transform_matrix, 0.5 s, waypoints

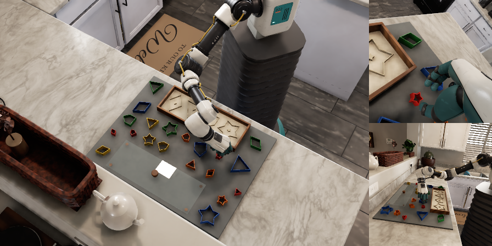R 448 -422 85, 0 0 -100, 51 86 0, 30, tips 15 24 124, 24 69 125, 6 69 125, -10 40 66, -21 39 60. Base. Camera 1186 -851 1642, -50 18 -85, 34 94 1
matrix: -0.862 0.508 -0.001 0.448 0.508 0.862 0.000 -0.422 0.001 -0.001 -1.000 0.085; gripper: 0.030; thumb: 0.015 0.024 0.124; index: 0.024 0.069 0.125; middle: 0.006 0.069 0.125; ring: -0.010 0.040 0.066; little: -0.021 0.039 0.060
base: 0.000 0.000 0.000

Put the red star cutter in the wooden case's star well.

matrix: -0.862 0.507 0.000 0.448 0.507 0.862 -0.003 -0.419 -0.002 -0.003 -1.000 0.052; thumb: 0.015 0.025 0.124; index: 0.024 0.070 0.125
